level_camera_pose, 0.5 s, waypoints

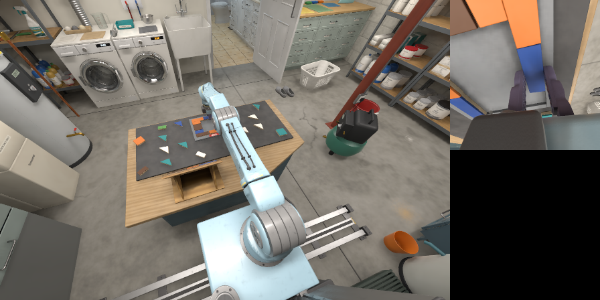R -98 710 798, -2 100 6, -32 -7 95, 24. Base. Camera 744, 0 80 60, 100 0 0
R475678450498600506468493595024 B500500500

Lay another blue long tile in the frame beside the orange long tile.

R475678450498600507468493595061
